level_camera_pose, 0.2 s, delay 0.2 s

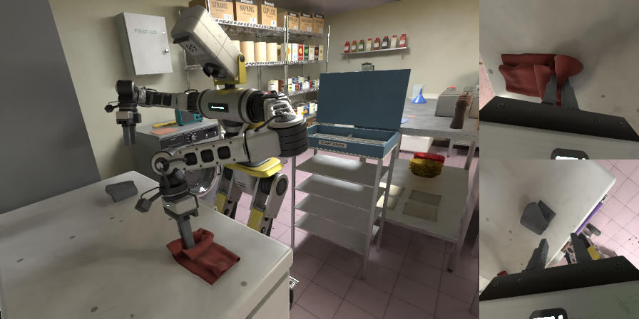R -455 235 925, -7 98 -16, -4 16 99, 44. L -156 392 493, 13 97 -18, -59 22 78, 11. Base. Camera 1266, -2 34 94, 100 6 0
R386559481493598484496516599044 L461598373513597482441522578011 B500500500

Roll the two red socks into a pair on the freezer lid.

L462598373513598483441521578006
